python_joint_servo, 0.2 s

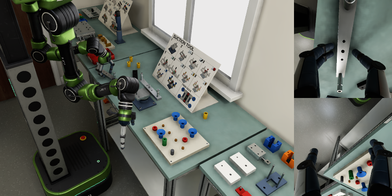R joints 64 -5 126 -38 -102 -123, 175 -559 84, 0 0 -100, 71 71 0, 126, tips 0 -75 146, 12 74 147, -12 74 147. L joints -43 -12 121 -31 -84 -130, 366 28 19, -1 0 -100, 98 18 -1, 45, tips 0 31 145, 12 -31 146, -12 -31 146. Torso joints 620. Base. Camera -211 -1302 970, 43 64 -63, 83 -56 -1
right.servo_j([1.109, -0.083, 2.191, -0.670, -1.786, -2.151])
right.gripper.move(0.126)
right.move_thumb(0.000, -0.075, 0.146)
right.move_index(0.012, 0.074, 0.147)
right.move_middle(-0.012, 0.074, 0.147)
left.servo_j([-0.755, -0.201, 2.106, -0.542, -1.463, -2.269])
left.gripper.move(0.045)
left.move_thumb(0.000, 0.031, 0.145)
left.move_index(0.012, -0.031, 0.146)
left.move_middle(-0.012, -0.031, 0.146)
torso.move(0.620)
base.move(0.000, 0.000, 0.000)

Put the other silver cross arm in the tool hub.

left.servo_j([-0.755, -0.203, 2.098, -0.543, -1.455, -2.263])
left.move_thumb(0.000, 0.032, 0.145)
